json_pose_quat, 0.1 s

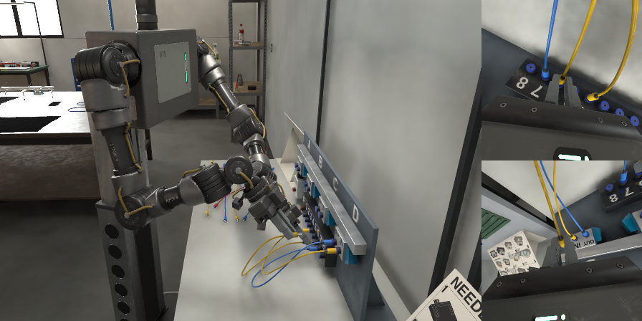R 573 -248 227, 66 -1 -75, 0 100 0, 11. L 588 -30 69, 67 2 -74, -35 89 -29, 11. Base. Camera 716 -1030 731, -31 88 -37, 94 33 0
{"right": {"position": [0.573, -0.248, 0.227], "rotation": [0.353, 0.001, 0.936, -0.003], "gripper": 0.011}, "left": {"position": [0.588, -0.030, 0.069], "rotation": [0.351, -0.222, 0.907, -0.076], "gripper": 0.011}, "base": [0.000, 0.000, 0.000]}

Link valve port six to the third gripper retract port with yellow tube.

{"right": {"position": [0.574, -0.248, 0.227], "gripper": 0.000}, "left": {"position": [0.600, -0.025, 0.069], "rotation": [0.353, -0.223, 0.906, -0.075], "gripper": 0.000}}
